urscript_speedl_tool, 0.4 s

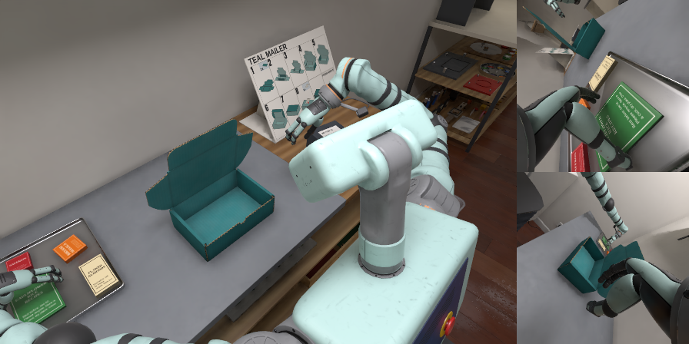R 109 531 697, -26 96 14, -81 -14 -56, 36, tips 12 15 104, 17 64 105, 4 64 105. L -502 700 346, -10 99 12, -73 1 -68, 81, tips 13 18 99, 18 -97 99, 4 -98 101. Base. Camera 1575, 0 68 73, 100 0 0

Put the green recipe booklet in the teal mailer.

speedl(in_tool([0.000, 0.000, 0.000, 0.00, 0.00, 0.00]), a=5) # right
rq_move(140) # right
set_thumb([0.000, 0.000, 0.000]) # right
set_index([0.000, 0.000, 0.000]) # right
set_middle([0.000, 0.000, 0.000]) # right
speedl(in_tool([0.003, -0.001, 0.022, 0.00, 0.00, 0.00]), a=5) # left
rq_move(0) # left
set_thumb([0.000, 0.000, 0.000]) # left
set_index([0.000, 0.000, 0.000]) # left
set_middle([0.000, 0.000, 0.000]) # left
set_base([0.000, 0.000, 0.000])
